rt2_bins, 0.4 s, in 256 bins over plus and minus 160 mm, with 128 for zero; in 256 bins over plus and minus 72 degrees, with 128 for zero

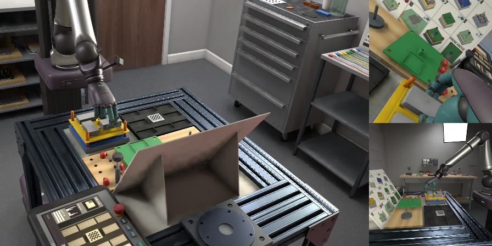R 559 -23 930, 2 1 -100, 100 5 2, 28, tips 15 26 124, 23 70 125, 7 69 125, -10 42 56, -22 42 51. Base. Camera 1597 -443 1643, -69 49 -53, 53 84 9

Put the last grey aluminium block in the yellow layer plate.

0 127 127 125 128 128 128 219 127 128 129 129 128 128 128 127 127 128 128 128 128 128 128 128 128 128
